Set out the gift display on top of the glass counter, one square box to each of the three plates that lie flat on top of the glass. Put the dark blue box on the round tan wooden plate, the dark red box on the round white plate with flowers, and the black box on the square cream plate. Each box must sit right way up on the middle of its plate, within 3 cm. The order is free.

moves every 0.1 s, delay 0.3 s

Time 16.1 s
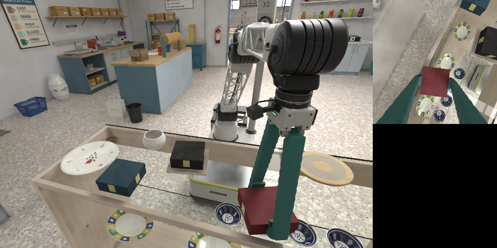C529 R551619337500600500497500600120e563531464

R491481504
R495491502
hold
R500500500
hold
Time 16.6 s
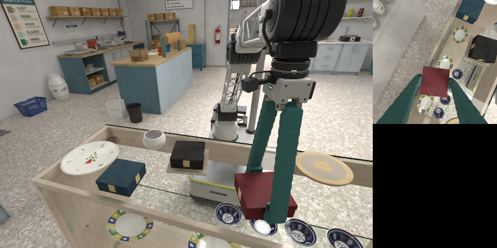C529 R547606339500600500497500600120e560532463

R499498501
R494493504
R487488508
R475484515
R465484522
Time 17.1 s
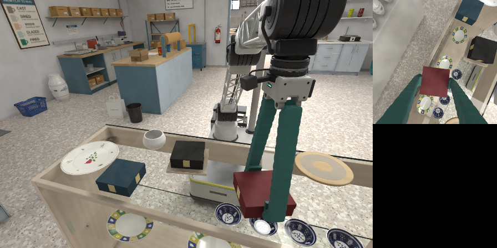C529 R547606339500600500497500600120e560533463

R457487526
R452492527
R450496525
R450498524
R451499524
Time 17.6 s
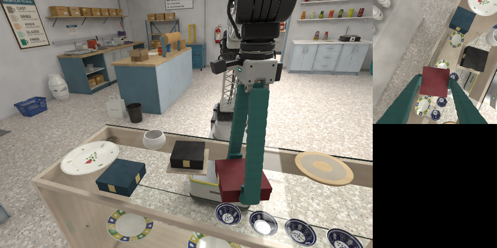C529 R531599347500600500497500600120e553528470

R451501524
R451500524
R451500525
R451500526
R451501527
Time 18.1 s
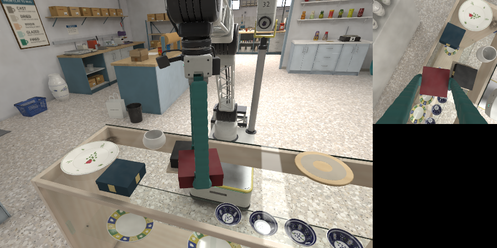C529 R504598359501600500497500600120e540523478

R451501526
R452500525
R452499525
R453498525
R452499524
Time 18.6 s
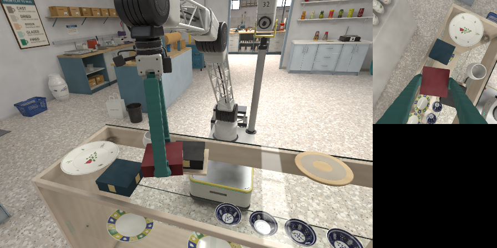C529 R476599372501600500497500600120e528521486

R452499524
R452501525
R454502526
R454500526
R454498527
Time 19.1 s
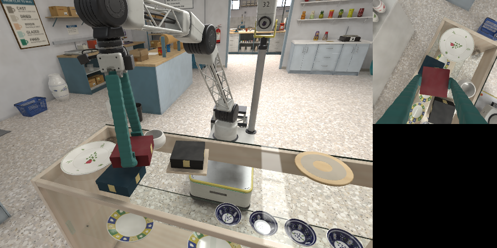C529 R449598383501600500497500600120e515524490

R453498527
R452500527
R451506526
R452511525
R459519522
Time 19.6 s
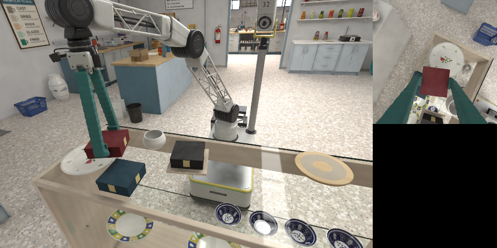C529 R420598398501600499497501600120e497530493

R469524518
R482525510
R492524503
R498518500
R500513499
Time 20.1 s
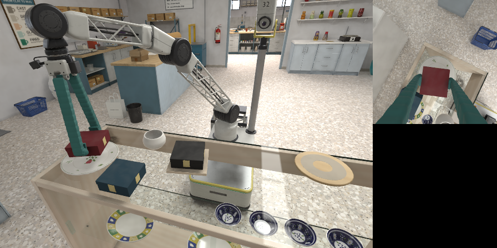C529 R399606408501600500497500600120e486536495

R500508500
R500507500499500500540
R500504500499500500540
R501502500500500500540
R501503500500500500540
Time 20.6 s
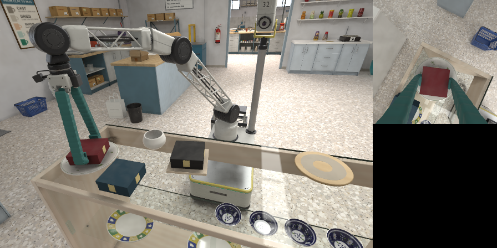C529 R397616408500600500497500600120e487534497

R500503500499500500540
R500500500499500500539
hold
hold
hold
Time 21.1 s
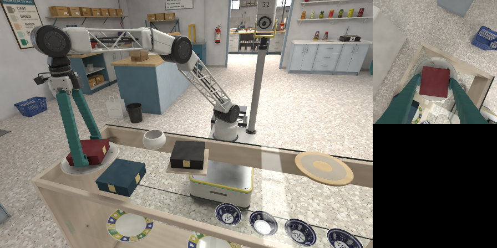C529 R397618408500600500497500600134e487533497

hold
hold
R500491500
R501480500
R506468497500501500500
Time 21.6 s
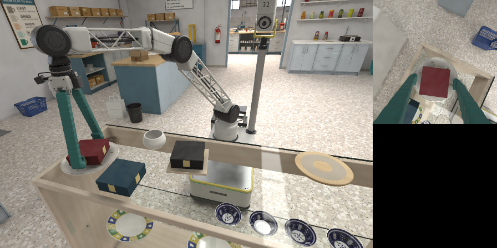C529 R397617408500600500497500600165e487533498

R513463492500502500500
R524469482500504500500
R532480472500506500500
R537490465500508500500
R538495464500510499500
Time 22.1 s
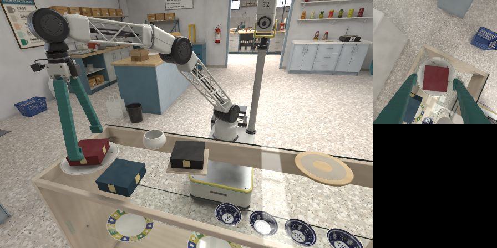C529 R400605407500600499499501600165e487534496

R539497465500511499500
R539500467500511499500
R539502467500509499500
R537506468500508498500
R530510473500506498500
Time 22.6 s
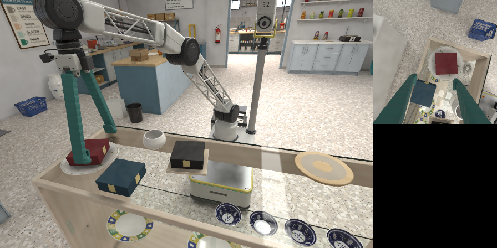C529 R420599390499600500515501599165e497535486

R522512481499504499500
R513512489499502499500
R506509495
R501507498
hold
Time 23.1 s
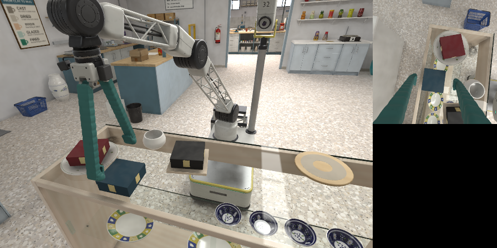C529 R439603376499600501529500596165e507536478

hold
R500508500
R501516500
R500521500
R500522499500500500460
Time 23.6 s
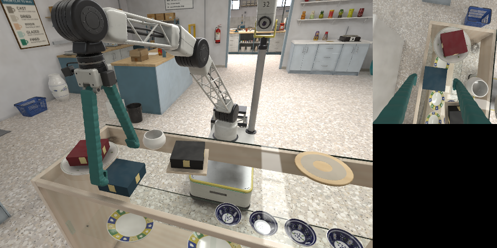C529 R440606375500600500529500596165e507535479

R499521499499500500460
R500518500499500500460
R500512501499500501460
R500509500500500501460
hold
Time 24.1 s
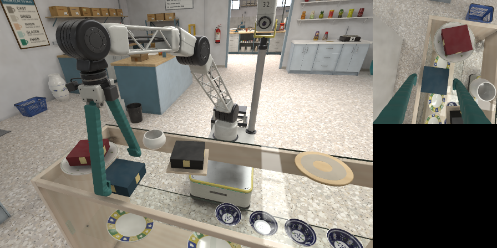C529 R440617374501600501529499596163e508534481

hold
hold
hold
hold
hold
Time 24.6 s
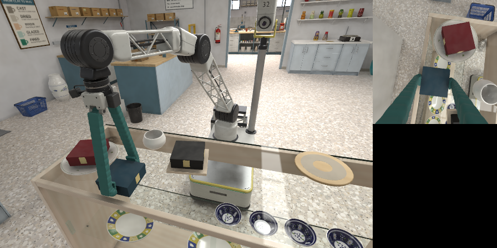C529 R440621375500600500529500596123e509532482

hold
R500492500
R501484500
R505473501
R508468500
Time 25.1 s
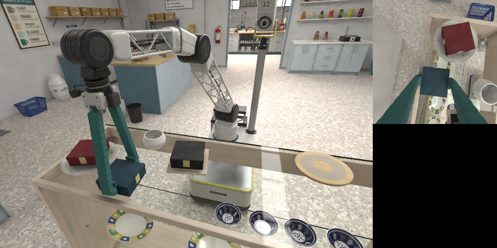C529 R440620375500600500529500596120e509532482

R510472499
R509482499
R506491500
hold
hold
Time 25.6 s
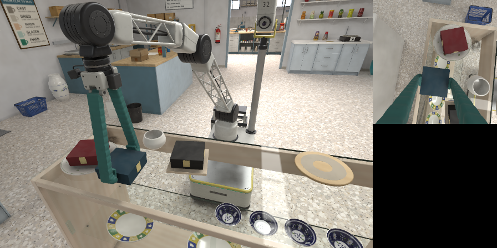C529 R443607375499600500529500596120e510532481

hold
R507493500
R516487500
R530482500
R541483500
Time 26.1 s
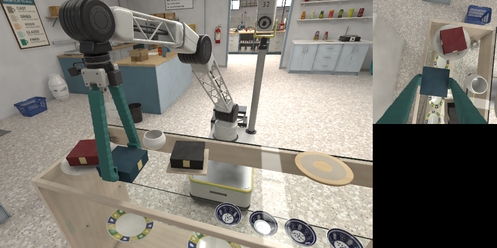C529 R444605375500600500529500596120e510533480

R550485500
R554491501
R556495501
R555497500
R554500500
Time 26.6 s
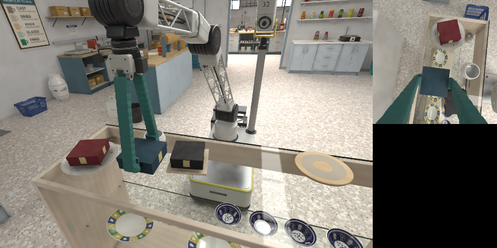C529 R465598376499600500529500596120e522524485

R553501500
R554500500
R556499499
R556499498
R556498498
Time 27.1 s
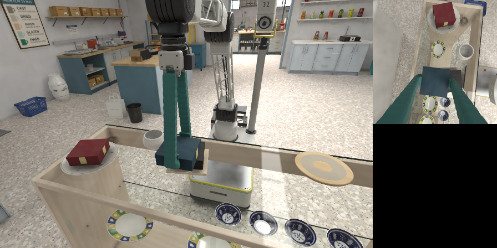C529 R494598378498600500529500596120e539512495

R555498500
R554499501
R554499499
R555498497
R555497498
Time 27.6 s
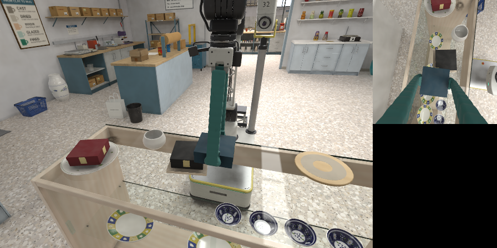C529 R524597379498600500529500596120e554506502

R554498498
R554498499
R555499501
R555498502
R555497501
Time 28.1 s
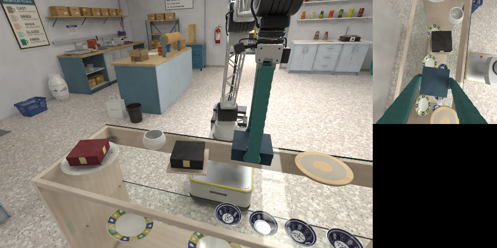C529 R557597379498600500529500596120e568502507

R554499501
R554503501
R554504500
R554504499
R553508498
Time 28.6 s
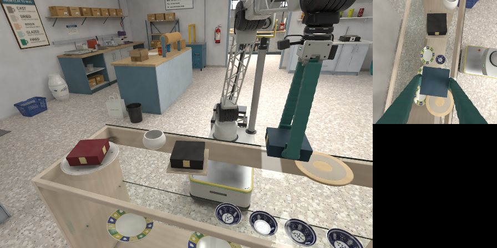C529 R587597382498600500529500596120e579501510

R550514499
R541522499
R531528499
R517529499
R506527500
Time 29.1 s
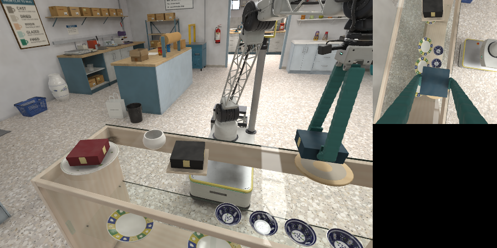C529 R613602383498600500529500596120e588502509

R500520500
R500514500
R500509500
R501506499499500500540
R501504499500500500540
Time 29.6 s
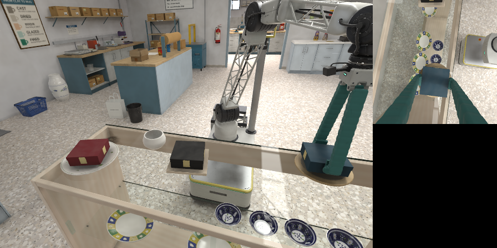C529 R619616383500600501529500596120e591503507

R501501500500500500540
R501501500500500500540
R500500500500500500537
hold
hold
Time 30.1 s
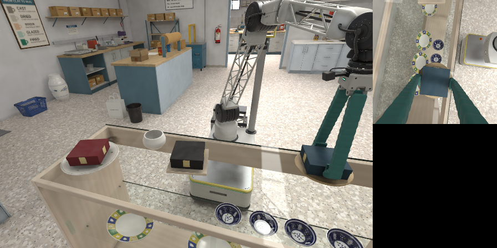C529 R620619382500600500529500596131e591503507

R500499501
hold
hold
hold
R500492500
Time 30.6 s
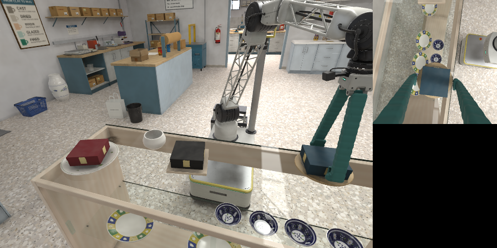C529 R620619382500600500529500596164e591503507

R500482500
R500470500
R501462501
R500459506
R499460511
R498465514
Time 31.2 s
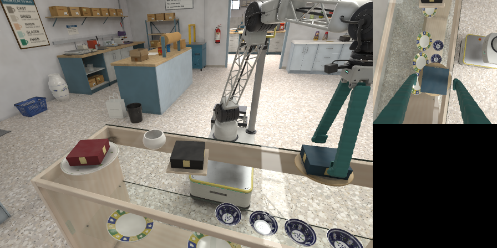C529 R620611382500600500529500596164e591503508

R498472514
R498481510
R498488507
R499494504
hold
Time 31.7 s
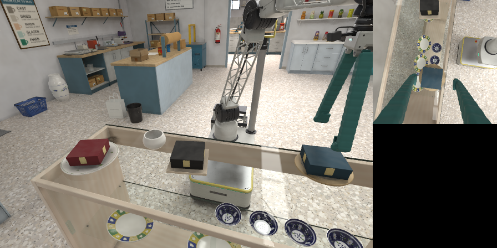C529 R619592388500600500529500596164e590500513

hold
hold
hold
hold
hold
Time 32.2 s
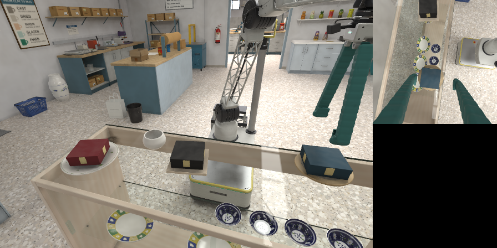C529 R618589390500600500529500596164e590500514

hold
hold
hold
hold
hold
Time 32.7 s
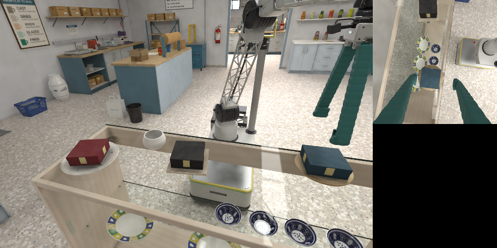C529 R618589390500600500529500596164e590500514

hold
hold
hold
hold
hold
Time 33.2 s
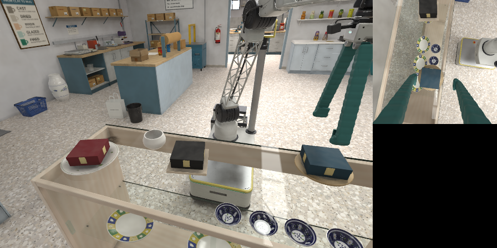C529 R618589390500600500529500596164e590500514

done
